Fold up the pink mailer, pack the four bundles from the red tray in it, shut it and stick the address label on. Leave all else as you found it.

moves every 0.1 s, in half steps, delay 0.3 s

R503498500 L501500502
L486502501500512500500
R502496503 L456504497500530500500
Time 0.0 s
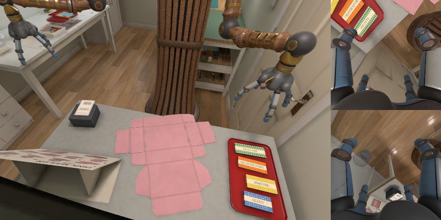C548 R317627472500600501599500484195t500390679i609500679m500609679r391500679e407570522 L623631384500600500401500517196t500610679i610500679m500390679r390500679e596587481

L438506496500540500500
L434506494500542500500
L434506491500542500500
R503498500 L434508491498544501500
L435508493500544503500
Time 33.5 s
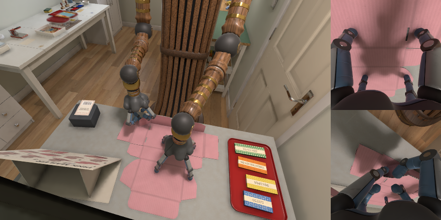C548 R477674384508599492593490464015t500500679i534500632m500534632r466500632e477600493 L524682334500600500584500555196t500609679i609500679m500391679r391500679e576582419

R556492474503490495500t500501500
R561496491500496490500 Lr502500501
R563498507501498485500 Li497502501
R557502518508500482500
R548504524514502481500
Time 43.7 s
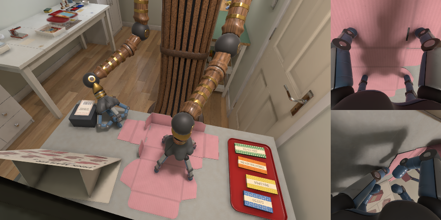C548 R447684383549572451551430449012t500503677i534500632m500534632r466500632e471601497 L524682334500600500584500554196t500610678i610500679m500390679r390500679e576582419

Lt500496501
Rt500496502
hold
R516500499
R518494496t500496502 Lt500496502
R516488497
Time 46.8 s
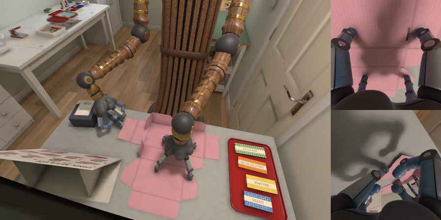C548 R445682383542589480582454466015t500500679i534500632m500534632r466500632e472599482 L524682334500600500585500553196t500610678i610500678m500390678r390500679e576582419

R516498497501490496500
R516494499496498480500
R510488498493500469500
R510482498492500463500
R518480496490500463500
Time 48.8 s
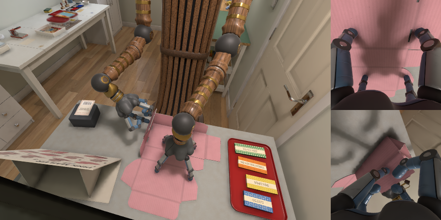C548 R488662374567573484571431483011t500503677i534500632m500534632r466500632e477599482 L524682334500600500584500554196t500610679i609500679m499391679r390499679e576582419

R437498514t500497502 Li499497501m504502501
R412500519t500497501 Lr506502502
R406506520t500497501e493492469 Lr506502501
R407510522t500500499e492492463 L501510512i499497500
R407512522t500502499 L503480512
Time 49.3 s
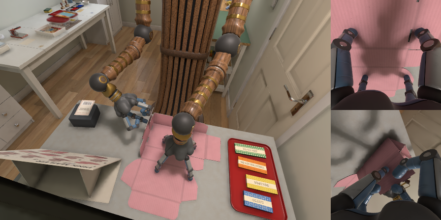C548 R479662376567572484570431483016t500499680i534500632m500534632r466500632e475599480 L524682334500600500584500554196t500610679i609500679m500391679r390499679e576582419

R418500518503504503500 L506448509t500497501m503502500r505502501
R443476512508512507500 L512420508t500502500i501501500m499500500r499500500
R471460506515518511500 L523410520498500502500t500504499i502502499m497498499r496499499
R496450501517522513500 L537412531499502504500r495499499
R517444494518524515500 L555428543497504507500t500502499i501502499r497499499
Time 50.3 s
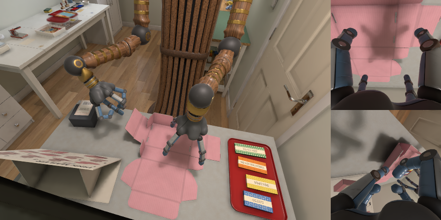C548 R456649379552583482570446454015t500500679i534500632m500534632r466500632e475599481 L538656346492600495586509550196t500610679i610500679m500391679r391500679e590596447

R562448484513514514500 L566500588490510512500
R529476494506506507500 L555510592488510511500
L548516598487510507500
L548518600487510507500
L539514575489508506500
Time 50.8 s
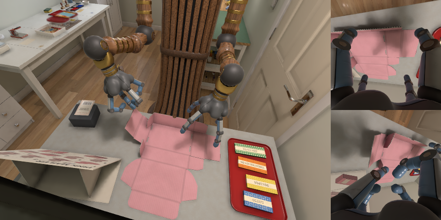C548 R474634375535593487569465436015t500500679i534500632m500534632r466500632e479598479 L556653367477596487587527541196t500610679i610500679m500390679r390500679e593601481

L520506537
hold
hold
hold
hold
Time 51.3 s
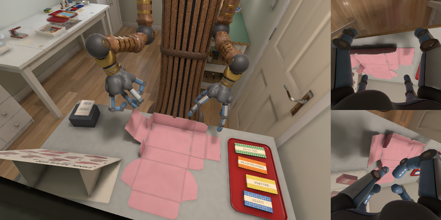C548 R473634375536593488569465437015t500500679i534500632m500534632r466500632e480598478 L565656385471593480588535532196t500610679i610500679m500390679r390500679e591598502

hold
R499498506 L499500504
R499498506
hold
hold
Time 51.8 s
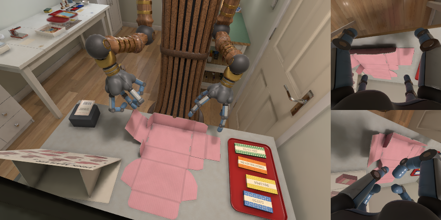C548 R474634375536593488569465437015t500500679i534500632m500534632r466500632e479598479 L565656385471594480588534532196t500610679i610500679m500390679r390500679e591599502

Ri500500501m500500501r500500501
Rt500484506i505500513m500504513r495500513
Rt500448512i524500537m500524537r476500537
Rt500421508i555500545m500555545r445500545
Rt500414494i568500530m500568530r432500530
Rt500445490
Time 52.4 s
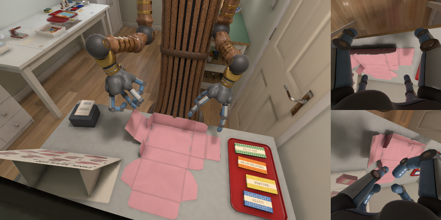C548 R473634375536593488569465437027t500490683i536500641m500536641r463500641e479598479 L565657385471594480588534532196t500610679i610500679m500390679r390500679e591599502

Rt500470490i525500499m500525499r476500499
Rr493500498
hold
R502498502t500502500i499500500m500499500
R525508491504506501500t500513500i493500500m500493500r506500500
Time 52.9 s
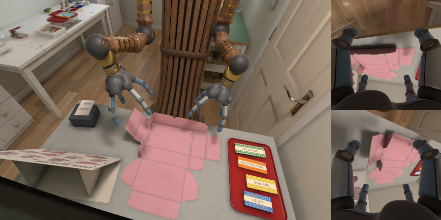C548 R473634375536593488569465437195t500393680i609500679m500609679r392500680e479598479 L565657385471594480588534532196t500610679i610500679m500390679r390500679e591599502

R555522478508512507500t500514500i488500500m500488500r512500500
R573528468510516508500t500509499i489500499m500489499r512500500
R576530465510518510500t500504499i490500499m500490499r511500499e533492474
R574530465510518510500t500503500i489500500m500489500r511500500
R575526467510518508500t500504500i488500500m500488500r512500500
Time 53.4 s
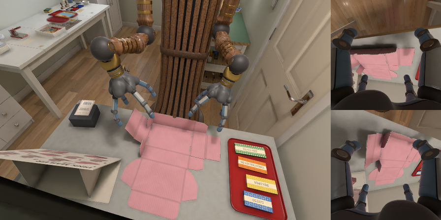C548 R481637372532594490566470431177t500404680i600500680m500600679r400500679e482598476 L565657385471594480588534532196t500610679i610500679m500390679r390500679e591599502

R573526468510518508500t500506500i488500500m500488500r513500500 L498498502
R573528468508516510500t500507500i488500500m500488500r512500500
R550520477506512507500t500508500i488500500m500488500r512500500
R521506491t500508500i488500500m500488500r512500500
Rt500509500i488500500m500488500r512500500
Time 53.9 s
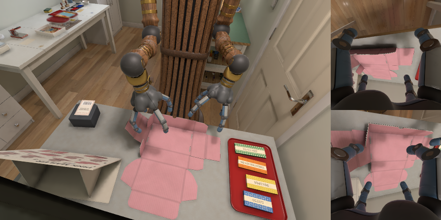C548 R501646362523597495555483418152t500411679i583500679m500583679r419500679e492594467 L565657384471594480588534532196t500610679i610500679m500390679r390500679e591599502

R497498505t500509500i488500500m500488500r512500500
Rt500510500i488500500m500488500r512500500
Rt500509500i488500500m500488500r512500500
R498498500t500511500i488500500m500488500r511500500
R498498498t500512500i495500500m500495500r505500500
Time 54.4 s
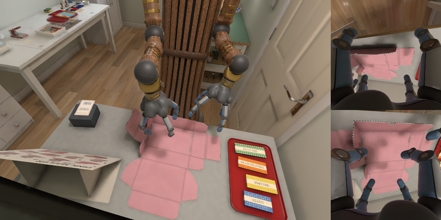C548 R506648360521598496552486416120t500425679i565500679m500565679r436500679e493594466 L565657385471594480588534532196t500610679i610500679m500390679r390500679e591599502

Rt500512500i495500500m500495500r504500500
Rt500512500
Rt500505499i490500498m500491498r509500498
Ri499500500m500499500r501500500
Rt500504499i497500499m500497499r503500499 Lt500497501i499500501m500501501r501500501
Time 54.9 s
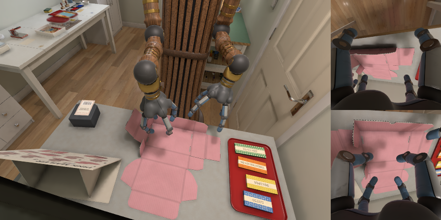C548 R506648359521598496552486416090t500443679i552500679m500552679r448500679e493594465 L565657384471594480588534532196t500610679i610500679m500390679r390500679e591599502

Rt500514497i486500496m500485496r514500496 Lt500477508i491499504m499508504r508499504
Rt500522493i472500489m500472489r528500489 Lt500438512i465497511m499535511r536498511
Rt500523491i470500487m500470487r530500487 Lt500406501i439496511m499562511r562497511
Rt500514494i482500491m500482491r518500491 Lt500390473i440496507m499560507r560497507
Rt500505499i494500498m500494498r506500498 Lt500425470i452497500m500548500r548498500
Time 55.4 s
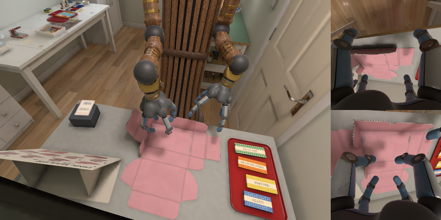C548 R506648359521598496552486416065t500456677i540500676m500540676r460500676e493594466 L565657385471594480588534532181t500595685i604499681m500395681r395500681e591599502

Rt500500501i501500502m500501502r499500502 Lt500464479i475499498m500525498r525499498
Lt500490492i493500499m500507499r507500499
Lt500501501i496501495m500504495r503501495
Lt500506505i494503478m501507478r507502479
Lt500520513i495504456m501507456r505503456
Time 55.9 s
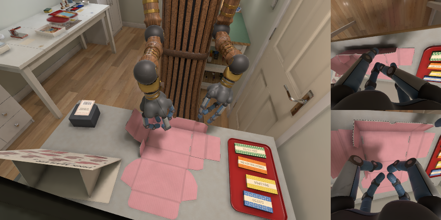C548 R506648359521598496552486416026t500473671i518500667m500518667r481500667e493594466 L565657384471594480588534532000t500475663i534495690m499465690r466496690e591599502

Lt500520513i504504454m501497453r496503454
Li510502466m500499460r489502466
Lt500512507i509501485m500500480
Li505500494m500496496r495500494
Lt500503501m500498496
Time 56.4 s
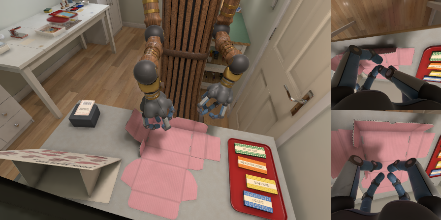C548 R506648359521598496552486416026t500473671i519500668m500519668r481500668e493594466 L565657384471594480588534532001t500490674i527499642m500470646r473500642e591599502

R498500502t500483508i524500511m500524511r476500511 Lt500505502r499500499
R503524495t500480508i528500511m500528511r472500511 L500508502t500504502
R508560482t500480506i527500508m500527508r473500508 L502524500500498500500
R512578479 L504534499502496500500
R511578485 L505538497502496498500
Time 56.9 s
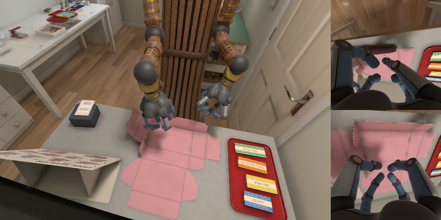C548 R506648359521598496552485416047t500463676i530500674m500530674r470500674e493593465 L565657384471594480588534532014t500499678i534500632m500466632r466500632e591599502

R507572492t500499500 L504536499500496498500
R500566500 L502534502500496500500
R499562504 L503534503500496500500
R501562504e507496492 L504534501500496498500
R500556502 L504534501500496498500
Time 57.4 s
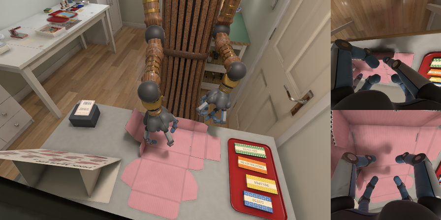C548 R508669354521598497552486416081t500449679i550500679m500550679r450500679e493592461 L566667384472594481587533536015t500500679i534500632m500466632r466500632e592599501

R500550500 L504536499500496500500
R498540502 L504526499
R499538504r498499502 L502512498500498498500
Rt500499501i496500499m500496499r501498501
Rt500502501i491500498m500491498r506498500
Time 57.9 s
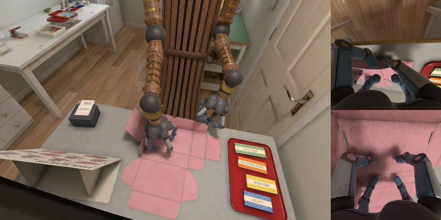C548 R508680355519598497552487415080t500451677i550500679m500550679r451501677e495590458 L567676384473594480586533539015t500500679i534500632m500466632r466500632e592599500

R499536504t500506499i486500496m500486496r511498498 L498500500
Rt500506499i488500496m500488496r512498498
Rt500504501i494500498m500495498r508498499
Rt500500503i503500501m500503501r503498502 L499500496
Rt500497503i507500502m500507502r500498502
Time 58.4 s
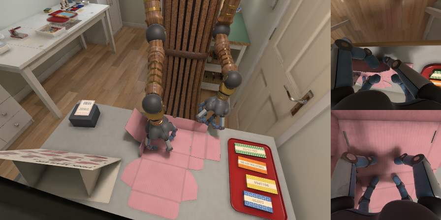C548 R508681355517599498551489415065t500455675i540500676m500540676r456502675e495590457 L567677384474594480586532539015t500500679i534500632m500466632r466500632e592599500

Rt500495504i508500503m500508503r498498503
R505530505t500494504i506500502m500506502r497498503
Rt500494504i505500501m500505501r496498503
Rt500493504i504500501m500504501r495498503 L499498496500504500500
Rr494499503 L497494478501516494500
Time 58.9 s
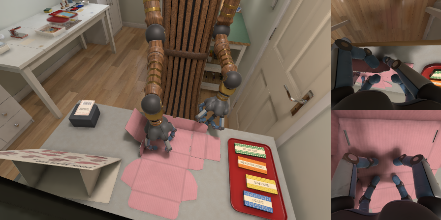C548 R507681354517598497552489415066t500458675i543500677m500544677r457502675e495590458 L567677383474595480586532539015t500500679i534500632m500466632r466500632e592599500

Ri502500501 L494490462501526487500
Rm500502500 L489488457502532483500
Ri498500500m500498500r495499503 L483488459504534483500
L481488459505532485500
L477488460505532485500
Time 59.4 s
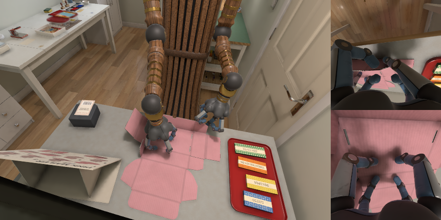C548 R508681354517598497552489416071t500457675i548500679m500548678r457501676e495590457 L567676378478596484593526527015t500500679i534500632m500466632r466500632e593600490

L468486464507532486500
L463486469507532486500t500499499
L458488474508534488500t500498499
L455488479508532490500
L448488489506522499500t500497499
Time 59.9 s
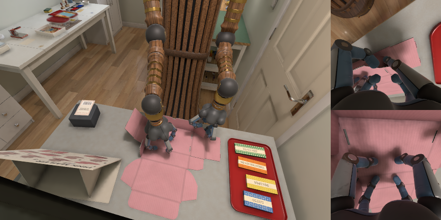C548 R508681354517599498552489415070t500457675i546500679m500546678r457500676e495590457 L561673368488599494599511497016t500502680i534500632m500466632r466500632e593601471

L443492500505510505500
L442496517506504511500t500497498
L445500530509500512500t500499499
L454506541515500513500t500499499
L464510543521500512500
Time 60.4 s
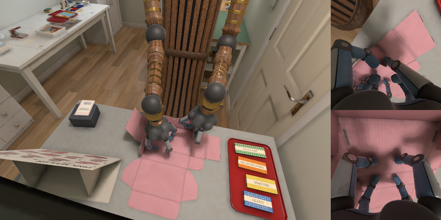C548 R508681354517598498552489415070t500457675i546500679m500546678r457500676e495590458 L547671365491600502597509477015t500500679i534500632m500466632r466500632e591600460

L483506524514500507500
L495502507507500503500
hold
hold
hold
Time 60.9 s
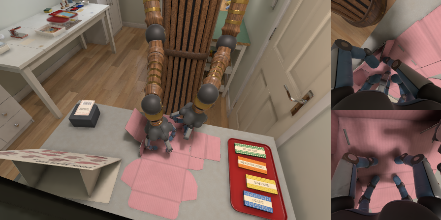C548 R508681354517598497552489415070t500457675i546500679m500546678r457501676e495590458 L537672374483597514596520479014t500499678i534500632m500466632r466500632e590599459

L507498492496500501500
L530494469486500501500
L556490449480500502500t500501500
L577494448488498511500t500501501
L582502455500498520500
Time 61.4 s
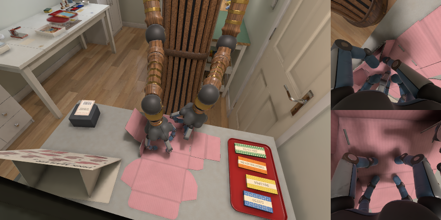C548 R508681354517598497552489415070t500457675i546500679m500546678r457501676e495590458 L539672372482598512596520479014t500499678i534500632m500466632r466500632e591600460

L564506447506496527500
L540508432507494531500
L527506425507492531500
L522506424507490531500
L521506428504486528500
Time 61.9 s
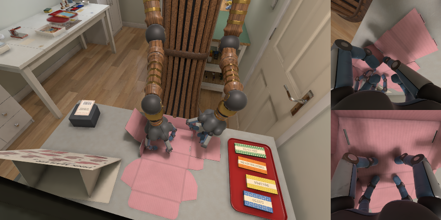C548 R508681354517598497552489416070t500457675i546500679m500546678r457501676e495590458 L556671358465594508591535480015t500500679i534500632m500466632r466500632e595598452

L518510435502480526500
L516516443501476522500
L514518450500472518500
L512520452498470517500
L510520459497474515500
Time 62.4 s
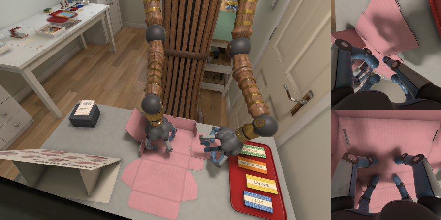C548 R508681354517599498552489415070t500457675i546500679m500546678r457500676e495590458 L562674338440580506580560494015t500500679i534500632m500466632r466500632e599592434

L505512476497484507500
hold
hold
hold
L494512501500500500500
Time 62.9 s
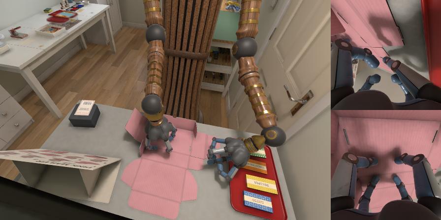C548 R508681354517599498552489415070t500456675i546500679m500546678r457500676e495590458 L564678327431572492571570508015t500500679i534500632m500466632r466500632e601590429

L492526502
L492530502
L492526502
L487516505
L483504506t500501500
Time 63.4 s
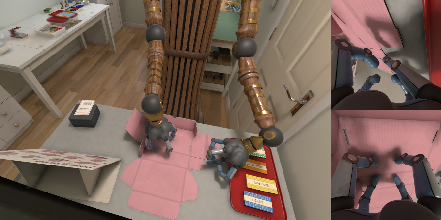C548 R508681354517598497552489416070t500457675i546500679m500546678r457500676e495590458 L563681328431572492571570508015t500500679i534500632m500466632r466500632e600589427

L479500507t500502501
L481502506t500503501
L481504506
hold
hold
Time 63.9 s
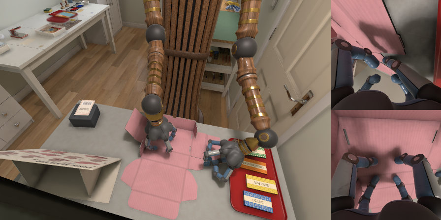C548 R508681354517599497552489416070t500456675i546500679m500546678r457500676e495590458 L561683328431572491572569508015t500500679i534500632m500466632r466500632e599589428

hold
L485500505t500499500
L485492505
L485488505
L485486505t500494497
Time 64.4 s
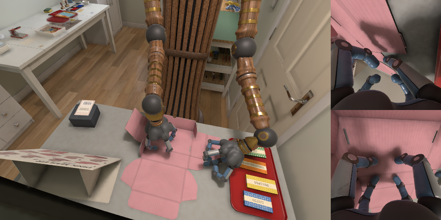C548 R508681354517599497553489416070t500456675i546500679m500546678r457500676e495590458 L560683328432572491572569508017t500502680i534500632m500466632r466500632e599590429

L483476508
L479466509
L472462510t500490495
L460464513t500490494
L448470513t500492495
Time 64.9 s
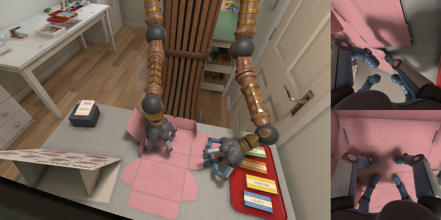C548 R508681354517599497552489416070t500456675i546500679m500546678r457500676e495590458 L559676328432573491572568508021t500506682i534500632m500466632r466500632e598591433

L441478513t500499499
L439490513t500501501
L437504514t500505503
L438514516t500507505
L440520515
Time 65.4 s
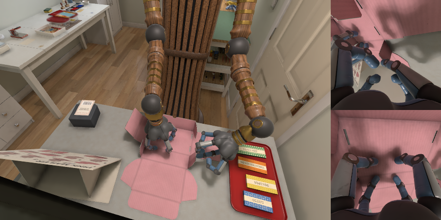C548 R507681354517598497552488415069t500457675i546500679m500546678r457501676e495590458 L546668331431572492572569508005t500491673i534500632m500466632r466500632e595594438

L444530516t500510507
L450538515t500507504
L457544511t500505503
L465546510t500505502
L481528506t500505502
